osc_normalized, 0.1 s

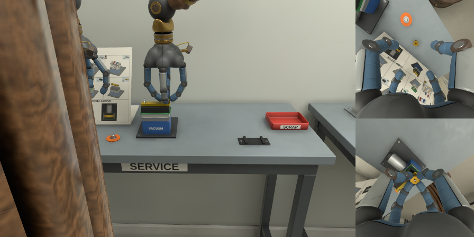R 637 -252 137, 0 0 -100, -99 15 0, 21, tips 0 -20 178, 21 -1 177, 0 21 177, -20 0 177. L 674 28 165, 0 0 -100, -99 13 0, 115, tips 0 67 179, 67 0 178, 0 -67 179, -67 0 179. Base. Camera -231 -221 465, 90 -7 -43, -9 -100 -2

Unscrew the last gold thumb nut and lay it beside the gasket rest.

[-0.005, -0.003, 0.001, 0.001, 0.002, 0.287, 0.93, 0.000, 0.000, 0.000, 0.000, 0.000, 0.000, 0.000, 0.000, 0.000, 0.000, 0.000, 0.000, 0.000, 0.000, 0.000, 0.000, 0.000, 0.000, -0.19, 0.000, 0.000, 0.000, 0.000, 0.000, 0.000, 0.000, 0.000, 0.000, 0.000, 0.000, 0.000, 0.000, 0.000, 0.000]
